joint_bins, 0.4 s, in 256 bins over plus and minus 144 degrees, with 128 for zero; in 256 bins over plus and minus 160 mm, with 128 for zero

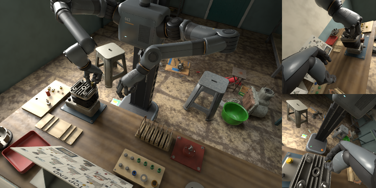R joints 94 51 -87 99 126 -83 -99, 502 -77 198, 20 -8 -98, -92 33 -22, 4, tips 17 37 123, 24 55 125, 6 61 125, -13 40 64. L joints 76 90 -76 138 72 -47 40, 505 144 243, 0 0 -100, -83 57 0, 47, tips 17 -15 124, 26 -78 125, 6 -78 125, -13 -40 66. Torso joints 686. Base. Camera 1014 400 832, -65 -24 -72, -43 90 9

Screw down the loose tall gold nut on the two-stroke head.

131 137 122 138 124 150 170 0 128 128 128 128 128 128 128 128 128 128 128 125 128 128 128 128 128 128 128 126 128 128 128 128 128 128 128 128 128 128 128 128 128 128 128 128
